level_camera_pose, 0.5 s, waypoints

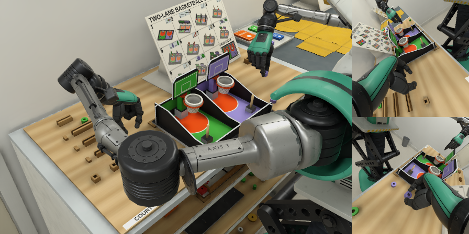R 323 611 1044, 17 98 -12, -54 -1 -84, 9, tips 15 30 125, 15 64 126, 6 44 71, -9 41 63, -21 39 57. L -123 577 684, 10 99 -10, -70 0 -72, 14, tips 15 -27 124, 15 -68 125, 7 -44 74, -10 -41 66, -21 -39 59. Base. Camera 707, 0 62 78, 100 0 0
R581653511517598488446499416009t500500500i500500500m500500500r500500500l500500500 L469644421510599490430500428014t500500500i500500500m500500500r500500500l500500500 B500500500

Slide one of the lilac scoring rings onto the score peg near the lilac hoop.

R574648492519598491461498408006t500502499i500498500m500500501r500500501 L469644421510599490430500428013m500501499
